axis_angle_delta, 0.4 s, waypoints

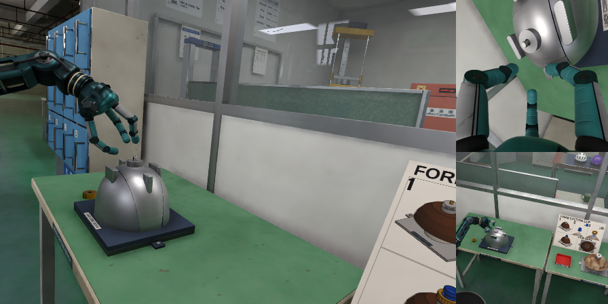R 535 68 200, 55 9 -83, -71 58 -41, 49, tips 0 -33 152, 28 16 152, -29 17 152. Base. Camera 559 -705 334, 31 93 -18, 95 -30 11

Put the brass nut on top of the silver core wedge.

position: -5.4 7.9 -4.1; rotation: 0.20 -0.42 0.88 9.4; gripper: 5.0; thumb: 0.0 -0.1 -0.1; index: -0.1 0.0 -0.1; middle: 0.0 0.0 0.0
base: 0.0 0.0 0.0
